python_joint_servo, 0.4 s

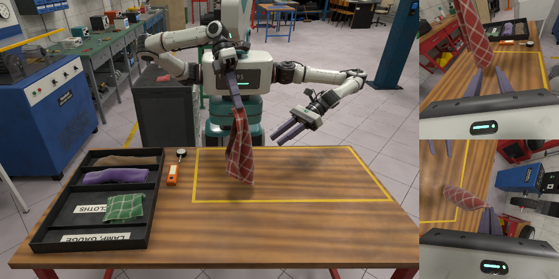R joints 129 27 -94 93 -85 73 -28, 554 -33 1191, 63 24 -74, 75 7 66, 2. L joints 80 77 -81 123 -60 36 -43, 452 131 999, 35 -80 -48, -93 -36 -8, 38. Torso joints 308. Base. Camera 1299 -106 1535, -85 -2 -53, -1 100 -2
right.servo_j([2.255, 0.464, -1.640, 1.624, -1.489, 1.271, -0.496])
right.gripper.move(0.002)
left.servo_j([1.398, 1.342, -1.408, 2.140, -1.042, 0.630, -0.745])
left.gripper.move(0.038)
torso.move(0.308)
base.move(0.000, 0.000, 0.000)

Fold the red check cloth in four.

right.servo_j([2.327, 0.544, -1.593, 1.716, -1.416, 1.364, -0.445])
right.gripper.move(0.000)
left.servo_j([1.359, 1.425, -1.433, 2.279, -1.100, 0.443, -0.642])
left.gripper.move(0.041)
